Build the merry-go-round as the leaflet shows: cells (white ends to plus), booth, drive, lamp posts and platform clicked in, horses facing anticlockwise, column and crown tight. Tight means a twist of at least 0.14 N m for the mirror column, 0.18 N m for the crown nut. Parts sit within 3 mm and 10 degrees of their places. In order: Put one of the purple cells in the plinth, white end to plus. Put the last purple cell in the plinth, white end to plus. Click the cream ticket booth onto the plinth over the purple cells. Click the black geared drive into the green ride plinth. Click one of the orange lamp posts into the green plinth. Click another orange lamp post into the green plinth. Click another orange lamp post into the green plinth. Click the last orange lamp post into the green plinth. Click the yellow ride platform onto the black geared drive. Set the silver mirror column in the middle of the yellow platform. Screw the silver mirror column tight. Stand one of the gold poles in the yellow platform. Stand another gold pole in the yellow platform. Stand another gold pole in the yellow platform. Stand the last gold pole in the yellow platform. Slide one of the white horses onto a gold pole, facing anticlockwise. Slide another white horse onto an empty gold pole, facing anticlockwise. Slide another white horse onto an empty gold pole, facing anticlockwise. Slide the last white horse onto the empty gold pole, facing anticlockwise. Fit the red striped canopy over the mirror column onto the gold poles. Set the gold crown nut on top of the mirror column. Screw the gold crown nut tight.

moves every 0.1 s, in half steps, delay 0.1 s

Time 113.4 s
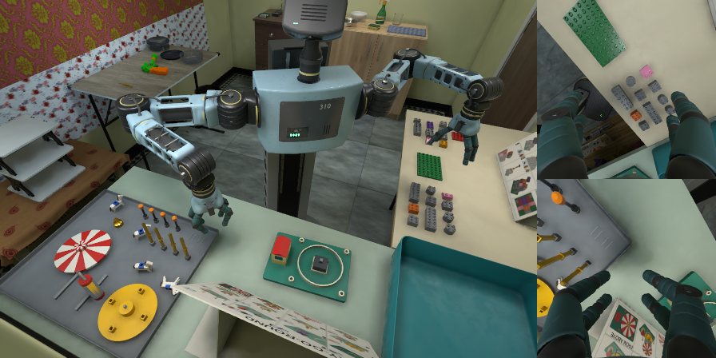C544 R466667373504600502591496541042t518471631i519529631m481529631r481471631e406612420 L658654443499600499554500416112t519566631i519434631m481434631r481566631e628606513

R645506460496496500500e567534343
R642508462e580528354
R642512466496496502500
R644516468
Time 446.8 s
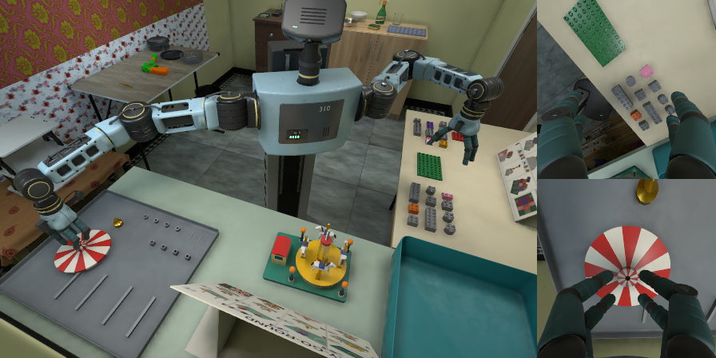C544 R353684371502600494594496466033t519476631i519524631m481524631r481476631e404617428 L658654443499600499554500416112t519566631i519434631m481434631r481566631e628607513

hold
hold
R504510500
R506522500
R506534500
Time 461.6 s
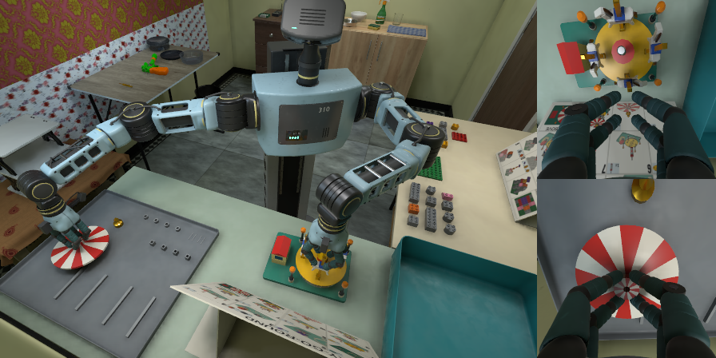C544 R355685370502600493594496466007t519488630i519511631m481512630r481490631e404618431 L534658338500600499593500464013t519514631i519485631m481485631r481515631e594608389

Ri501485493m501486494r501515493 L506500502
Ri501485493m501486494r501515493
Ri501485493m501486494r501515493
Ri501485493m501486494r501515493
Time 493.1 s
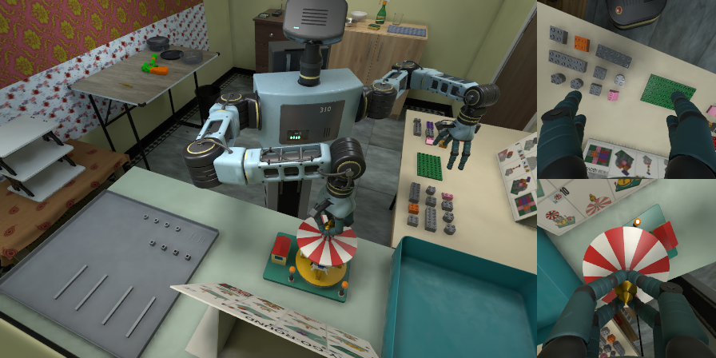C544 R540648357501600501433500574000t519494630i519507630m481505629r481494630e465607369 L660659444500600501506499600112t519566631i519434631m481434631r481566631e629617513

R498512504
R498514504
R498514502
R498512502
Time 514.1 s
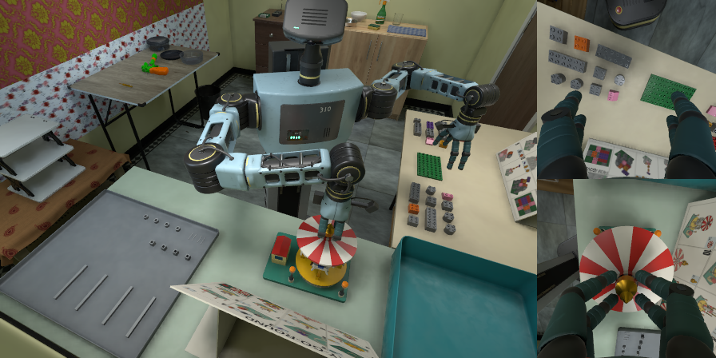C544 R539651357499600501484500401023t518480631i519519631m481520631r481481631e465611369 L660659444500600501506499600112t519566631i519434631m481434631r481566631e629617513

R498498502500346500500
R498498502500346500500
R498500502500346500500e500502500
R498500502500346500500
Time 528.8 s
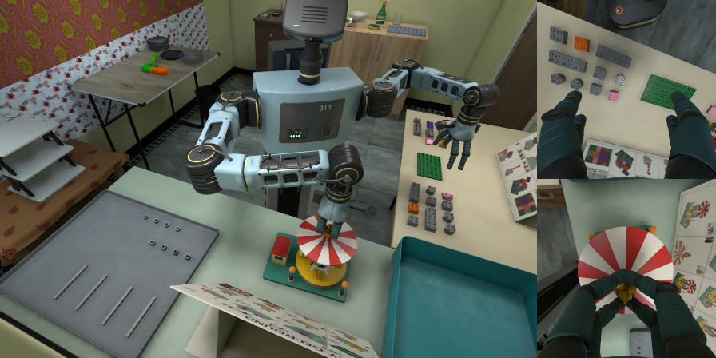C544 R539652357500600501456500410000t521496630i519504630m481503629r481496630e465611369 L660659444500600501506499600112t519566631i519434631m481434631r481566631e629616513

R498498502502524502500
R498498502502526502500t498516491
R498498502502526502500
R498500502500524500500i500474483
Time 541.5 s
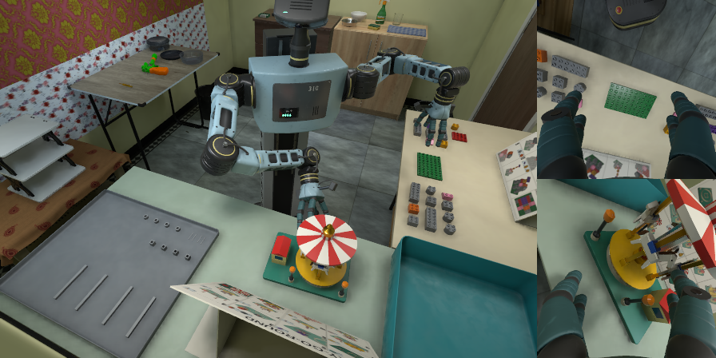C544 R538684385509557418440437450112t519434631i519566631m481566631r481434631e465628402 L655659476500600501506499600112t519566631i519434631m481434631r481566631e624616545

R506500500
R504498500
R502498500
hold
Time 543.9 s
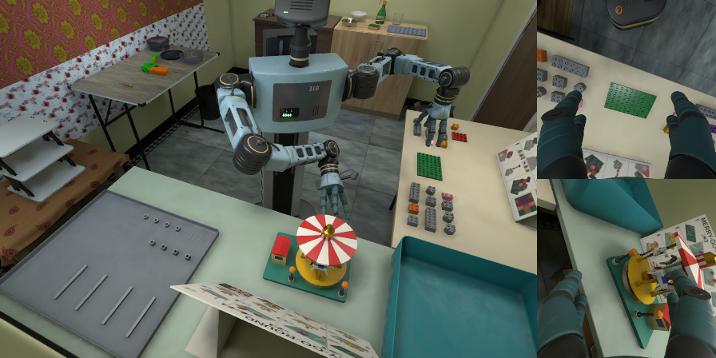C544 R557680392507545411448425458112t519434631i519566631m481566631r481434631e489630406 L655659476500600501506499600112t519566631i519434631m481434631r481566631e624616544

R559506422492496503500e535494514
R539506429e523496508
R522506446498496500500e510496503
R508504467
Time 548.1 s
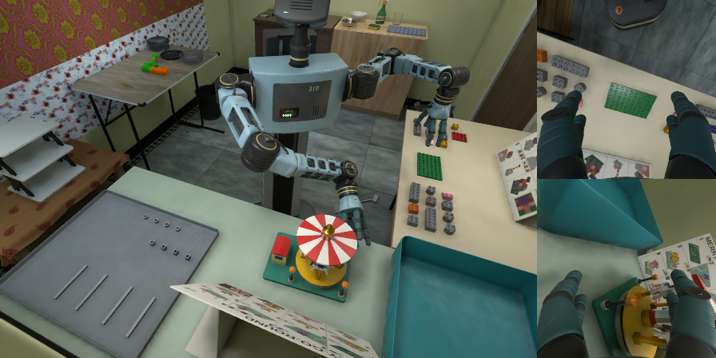C544 R567682370508540409451422461112t519434631i519566631m481565631r481434631e494629408 L655659476500600501506499600112t519566631i519434631m481434631r481566631e624616545

hold
R498500506
R498500506
R499500510
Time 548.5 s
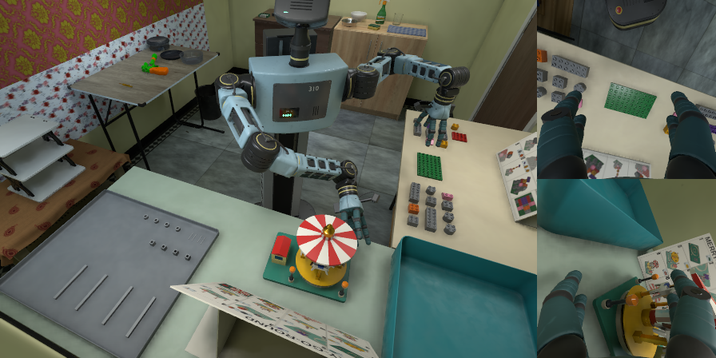C544 R567682371508540409451422461112t519434631i519566631m481566631r481434631e494629408 L655659476500600501506499600112t519566631i519434631m481434631r481566631e624616545

R501500512
R503498516
R503496520
R506494522
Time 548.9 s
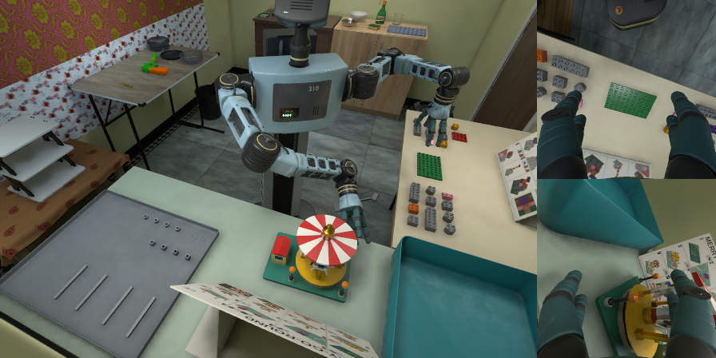C544 R568682373508540409451422461112t519434631i519566631m481566631r481434631e494630408 L655659476500600501506499600112t519566631i519434631m481434631r481566631e624616545

R506494522
Re510494503
R501496508
hold
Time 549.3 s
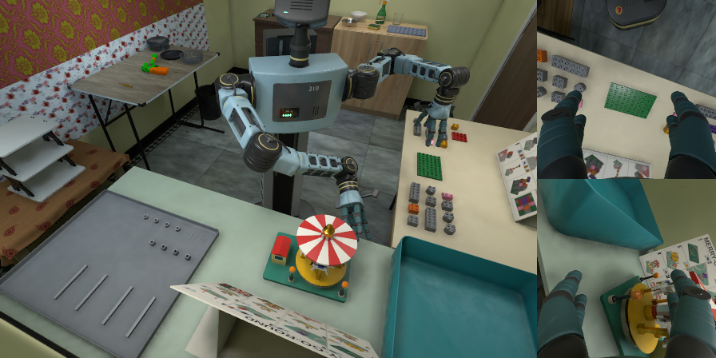C544 R569682376508540409451422461112t519434631i519566631m481566631r481434631e495630409 L655659476500600501506499600112t519566631i519434631m481434631r481566631e624616545

hold
hold
R504498498502502500500
R511498491504506498500
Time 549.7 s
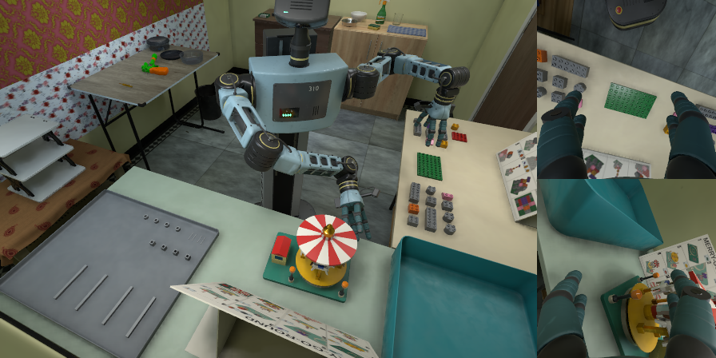C544 R569681376508540409451422461112t519434631i519566631m481566631r481434631e496629409 L655659476500600501506499600112t519566631i519434631m481434631r481566631e624616545

R519496481512512497500
R524492472516518495500
R522492466522522494500
R517494463522522494500
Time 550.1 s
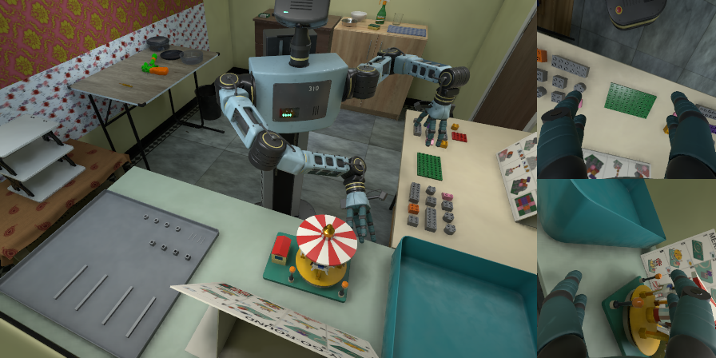C544 R572681372502546411447425460112t519434631i519566631m481566631r481434631e499630410 L655659476500600501506499600112t519566631i519434631m481434631r481566631e624616545

R509498459524522494500
R503498458522520494500
R497502456516514495500
R491504457
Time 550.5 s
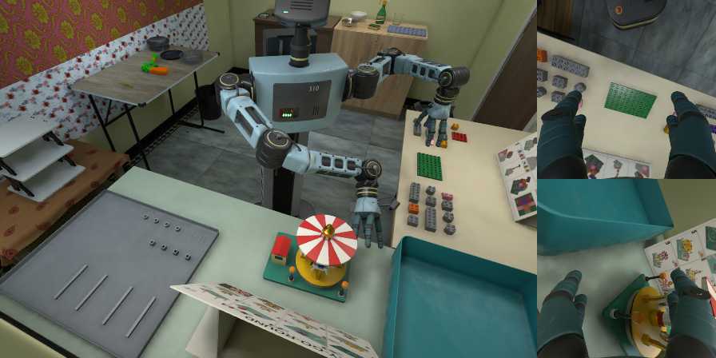C544 R574681366492557418440432458112t519434631i519566631m481566631r481434631e503631413 L655659476500600501506499600112t519566631i519434631m481434631r481566631e623616545

R487506461502504498500
R488504471
R489502483
R488500495
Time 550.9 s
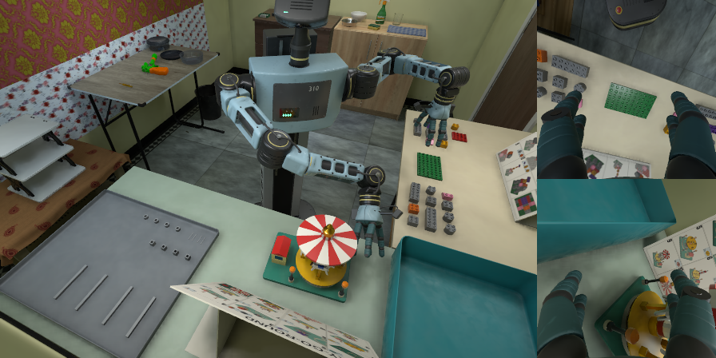C544 R573682360491559420438433458112t519434631i519566631m481566631r481434631e504631414 L655659476500600501506499600112t519566631i519434631m481434631r481566631e623616545

R488500501
R488498503e489490493
R490498505e494492494
R492496505
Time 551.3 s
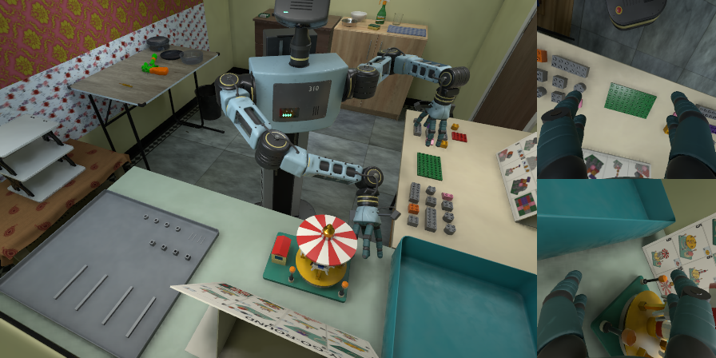C544 R571682359491559419438433458112t519434631i519566631m481566631r481434631e502630412 L655659476500600501506499600112t519566631i519434631m481434631r481566631e623616545

R492498505
hold
R494498502
hold
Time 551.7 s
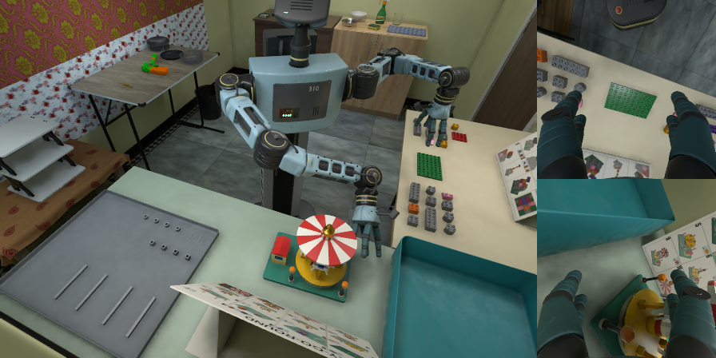C544 R571682360491559419438433458112t519434631i519566631m481566631r481434631e501630412 L655659476500600501506499600112t519566631i519434631m481434631r481566631e623616545

hold
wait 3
R500498500
R504498500
R508498497
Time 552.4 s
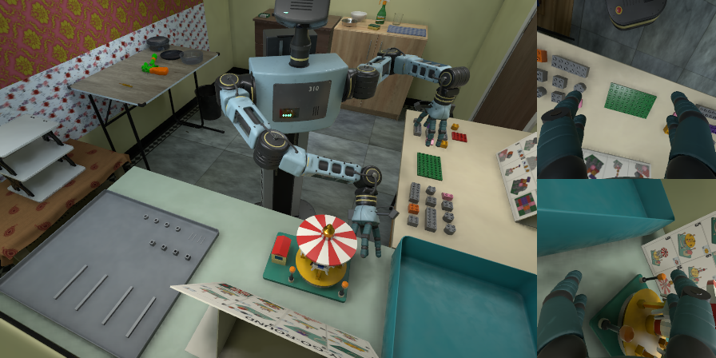C544 R570682360491559419438433458112t519434631i519566631m481566631r481434631e501630412 L655659476500600501506499600112t519566631i519434631m481434631r481566631e623616545

R510498499
R512498501
R515496509
R515494519500498498500
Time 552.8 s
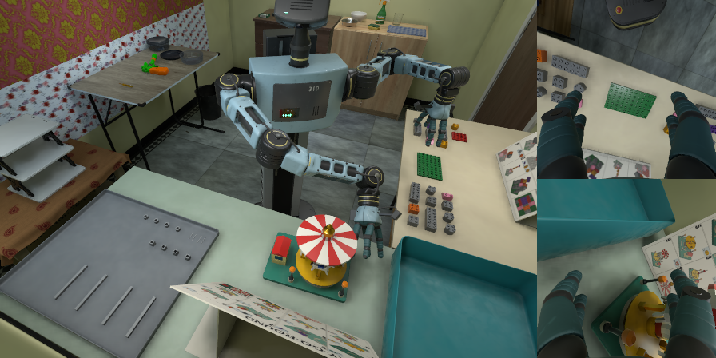C544 R572682359491559419438433458112t519434631i519566631m481566631r481434631e503630413 L655659476500600501506499600112t519566631i519434631m481434631r481566631e623616545

R513492545500496498500
R509490572500494496500
R496488588500492496500e477496486
R481490594498490494500e469496480
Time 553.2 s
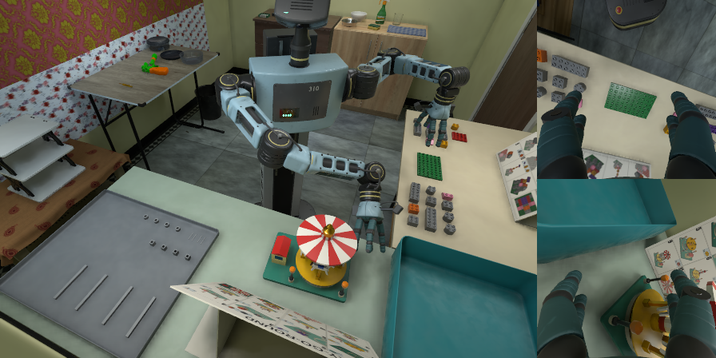C544 R575681365493559419439434457112t519434631i519566631m481566631r481434631e504630414 L655659476500600501506499600112t519566631i519434631m481434631r481566631e623616545

R460492591498490494500e452494473
R444494586498490494500
R429496579500492496500
R421498572500492496500
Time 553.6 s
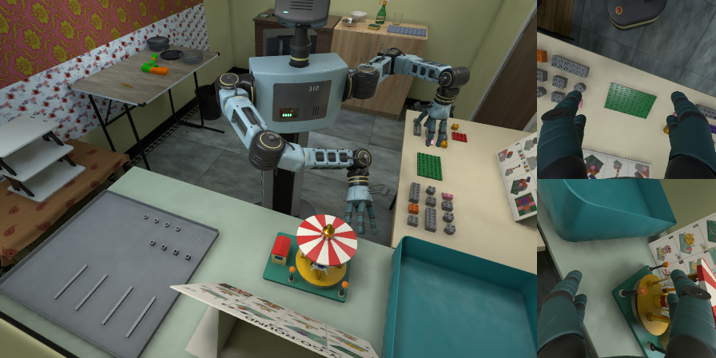C544 R570679379500558418439435454112t519434631i519566631m481566631r481434631e497630409 L655659476500600501506499600112t519566631i519434631m481434631r481566631e624616545

R412500560500492496500
R407500549500494496500e428496479
R402502537498494498500e420492480
R400506525498496498500e421490484
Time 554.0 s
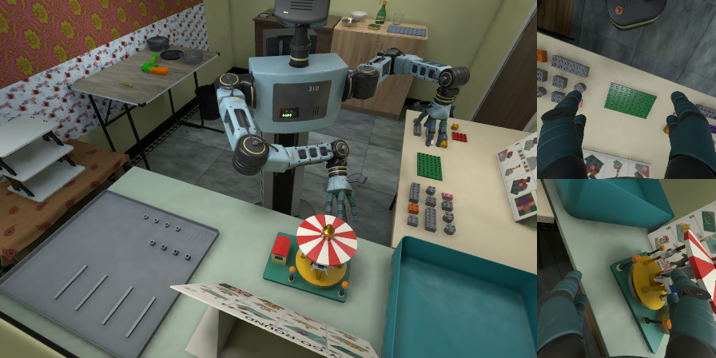C544 R557679389506557418440437451112t519434631i519566631m481566631r481434631e485630405 L655659476500600501506499600112t519566631i519434631m481434631r481566631e624616545

R401512513e417494488
R406516501e419492492
R425516489
R450514479
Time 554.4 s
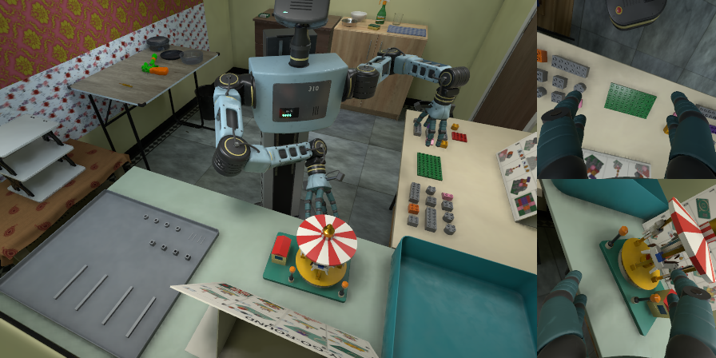C544 R542681392509556418440437450112t519434631i519566631m481566631r481434631e472629402 L655659476500600501506499600112t519566631i519434631m481434631r481566631e624616544

R474510476
R488506477
R495504484
hold
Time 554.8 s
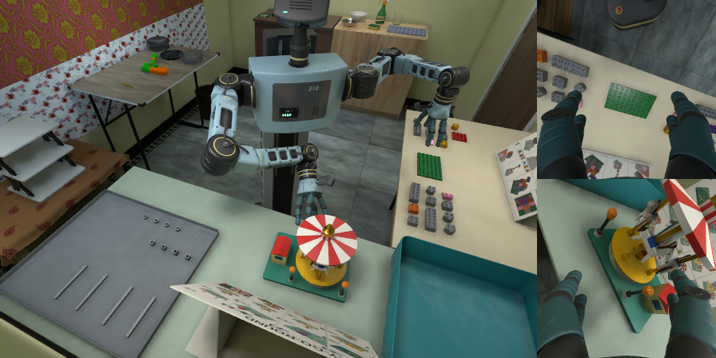C544 R536683388508557418440437450112t519434631i519566631m481566631r481434631e465628402 L655659476500600501506499600112t519566631i519434631m481434631r481566631e624616545

R498502498
hold
R498500500
hold
hold
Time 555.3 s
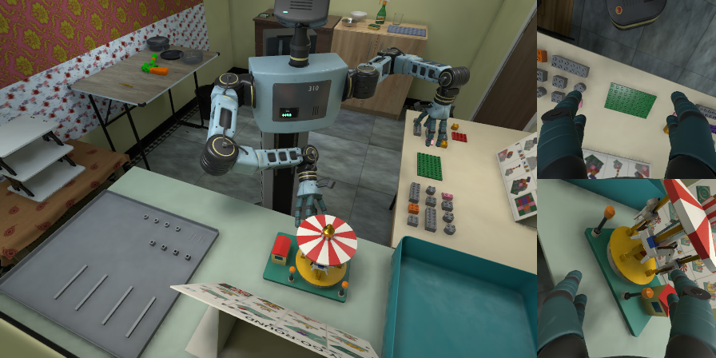C544 R536683387508557418440437451112t519434631i519566631m481566631r481434631e465628402 L655659476500600501506499600112t519566631i519434631m481434631r481566631e624616545

R500500498
R502502494
R503502492
R505502492
R508502493
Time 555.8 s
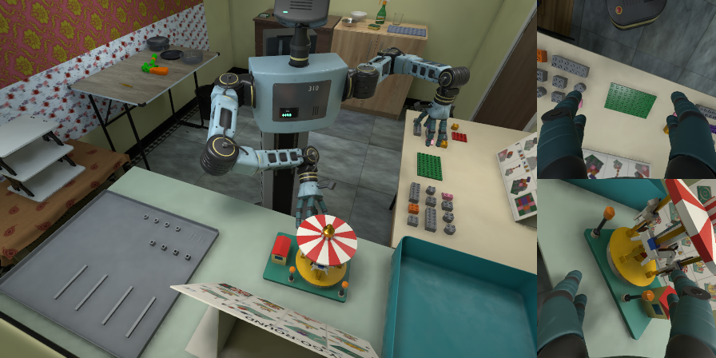C544 R537684386508557418440437451112t519434631i519566631m481566631r481434631e465628402 L655659476500600501506499600112t519566631i519434631m481434631r481566631e624616545

R508500493
R508500495
R508498497
R506498498
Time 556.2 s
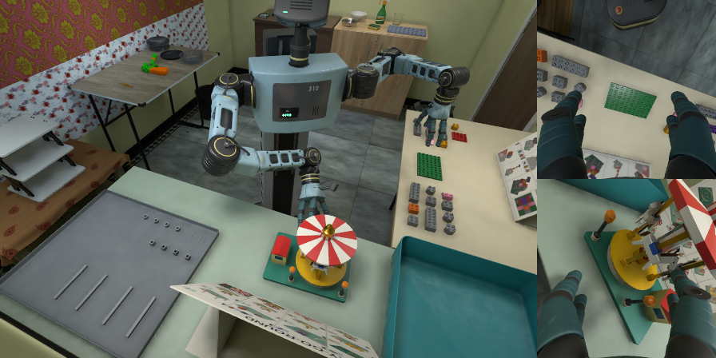C544 R538684385508557418440437451112t519434631i519566631m481566631r481434631e466628402 L655659476500600501506499600112t519566631i519434631m481434631r481566631e624616545

R504496500
R504496500
R504496500
R504498500
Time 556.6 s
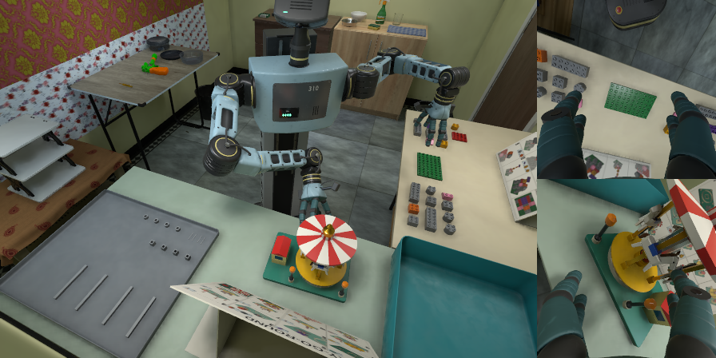C544 R539683384508557418440437451112t519434631i519566631m481566631r481434631e467629402 L655659476500600501506499600112t519566631i519434631m481434631r481566631e624616545

Re506492498
R502498502
R500498502
hold
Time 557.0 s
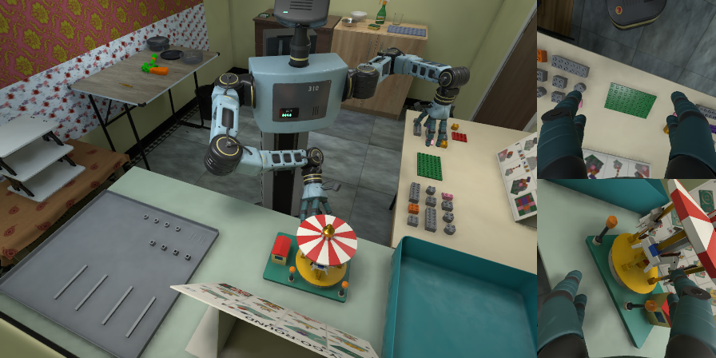C544 R540683384508557418440437451112t519434631i519566631m481566631r481434631e468628402 L655659476500600501506499600112t519566631i519434631m481434631r481566631e624616545

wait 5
R496500500
R494500502
hold
R494500502
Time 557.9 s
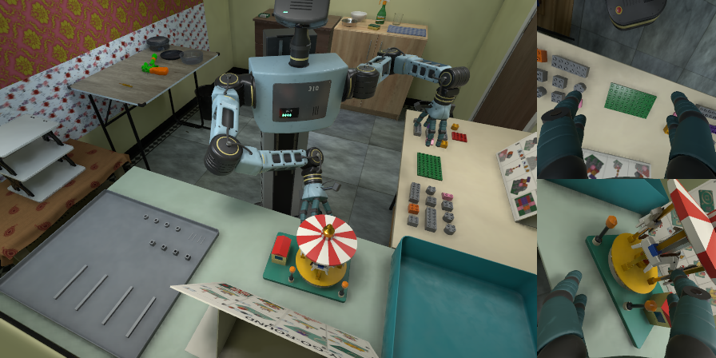C544 R540683384508557418440437451112t519434631i519566631m481566631r481434631e468628402 L655659476500600501506499600112t519566631i519434631m481434631r481566631e624616545

R494500502
R494502502
R494500502
R494500502
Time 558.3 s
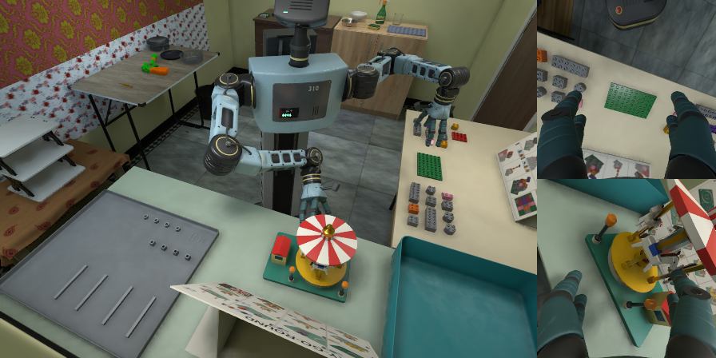C544 R539684384508557418440437451112t519434631i519566631m481566631r481434631e467628402 L655659476500600501506499600112t519566631i519434631m481434631r481566631e624616545

hold
R494498502
R492498507
R491498511
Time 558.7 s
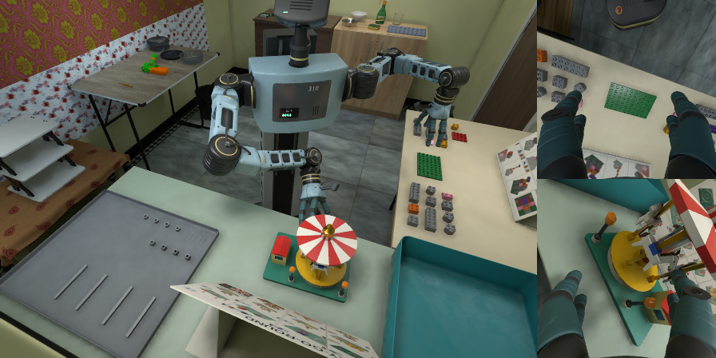C544 R538684385508557418440437451112t519434631i519566631m481566631r481434631e467628402 L655659476500600501506499600112t519566631i519434631m481434631r481566631e624616545

R489496519
R488496527
R490496531
R492496529
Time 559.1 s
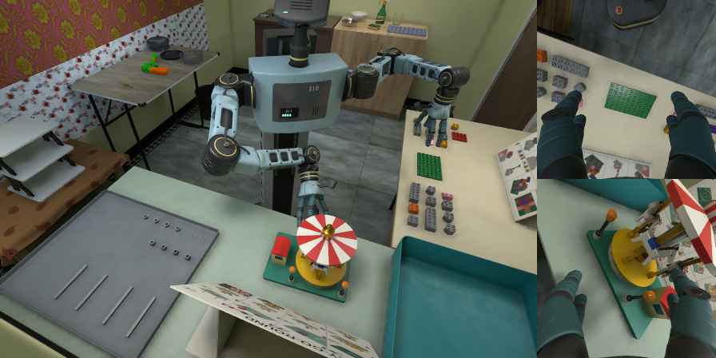C544 R537683387508557418440437450112t519434631i519566631m481566631r481434631e466628402 L655659476500600501506499600112t519566631i519434631m481434631r481566631e624616545

R495498520
hold
hold
hold
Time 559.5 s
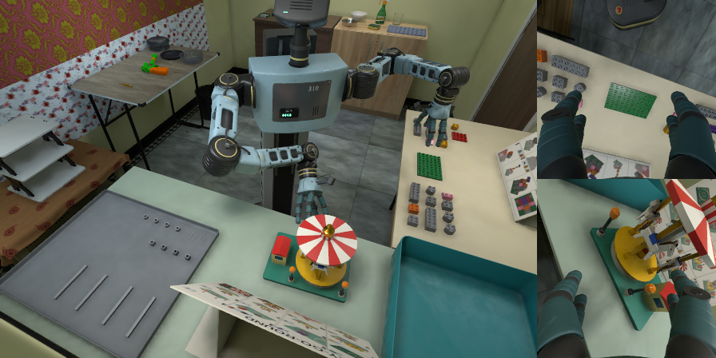C544 R537683390508557418440437451112t519434631i519566631m481566631r481434631e466629402 L655659476500600501506499600112t519566631i519434631m481434631r481566631e624616544

R483482513
R466464525502500500500e474478496
R444438532514504499500e444464496
R430422529528508498500e420454502
R425416519540512497500
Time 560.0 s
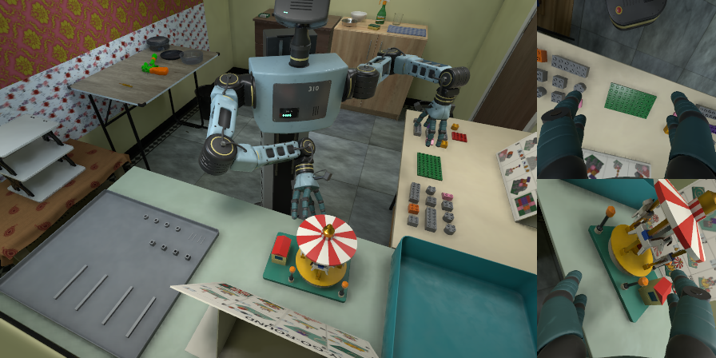C544 R532679393508558419440438449112t519434631i519566631m481566631r481434631e463627402 L655659476500600501506499600112t519566631i519434631m481434631r481566631e624616544

R426420509544514497500
R432426501546516497500
R438432496546516499500
R439434494548514499500
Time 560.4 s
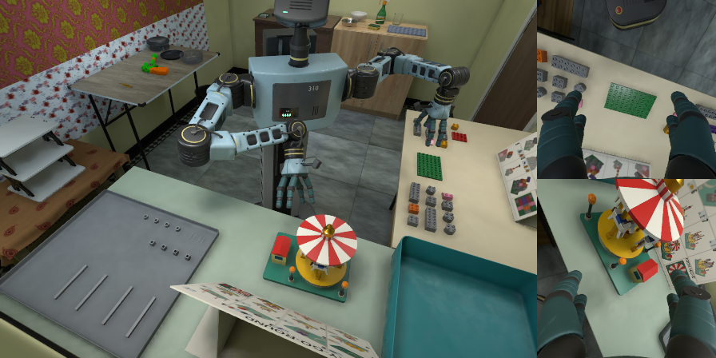C544 R521666395504575434436452441112t519434631i519566631m481566631r481434631e447620404 L654659476500600501506499600112t519566631i519434631m481434631r481566631e624616544

R439436494548514497500e432466531
R439438492548514497500
R441438492548516497500
R439440492548516497500
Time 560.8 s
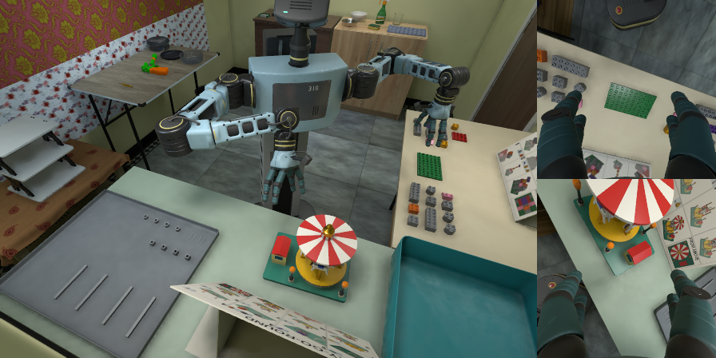C544 R511656394501590456430468435112t519434631i519566631m481566631r481434631e435615408 L655659476500600501506499600112t519566631i519434631m481434631r481566631e624616544

R435442495548514497500
R427446495550514496500
R423450495548514497500
R428458497540512497500
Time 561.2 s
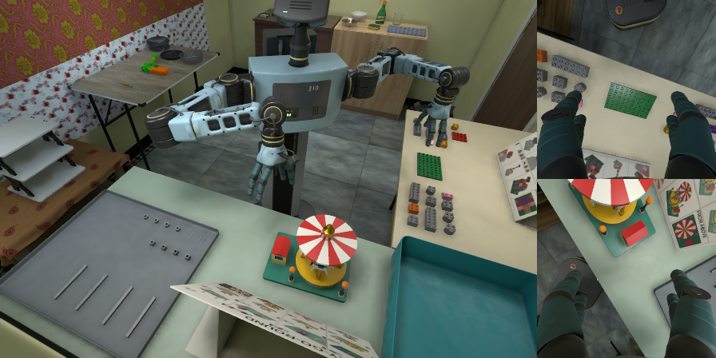C544 R502647393499598481425487435112t519434631i519566631m481566631r481434631e428612413 L655659476500600501506499600112t519566631i519434631m481434631r481566631e624616545

R440468498530508498500
R460480501518506499500
hold
hold
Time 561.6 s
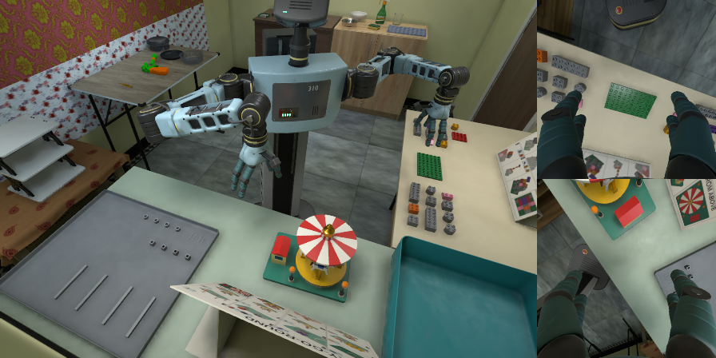C544 R491642393500600500421500438112t519434631i519566631m481566631r481434631e422611417 L654659476500600501506499600112t519566631i519434631m481434631r481566631e624616545

R498498502
hold
hold
hold
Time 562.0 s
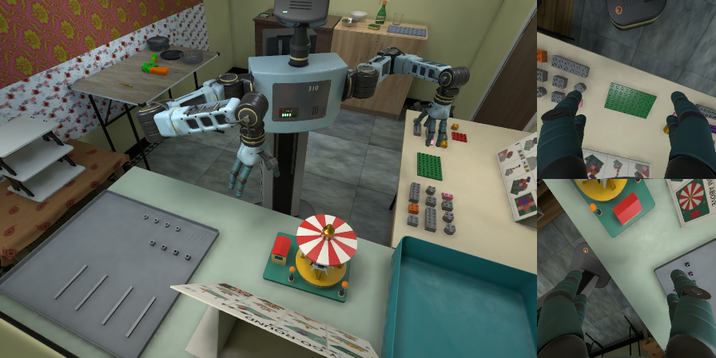C544 R491641393500600501421501439112t519434631i519566631m481566631r481434631e422611417 L654659476500600501506499600112t519566631i519434631m481434631r481566631e624616545

hold
hold
hold
hold
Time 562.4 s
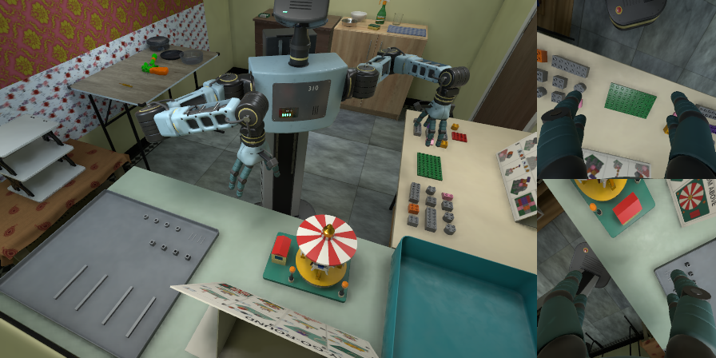C544 R491641393500600501421500439112t519434631i519566631m481566631r481434631e422611417 L654659476500600501506499600112t519566631i519434631m481434631r481566631e624616544

done
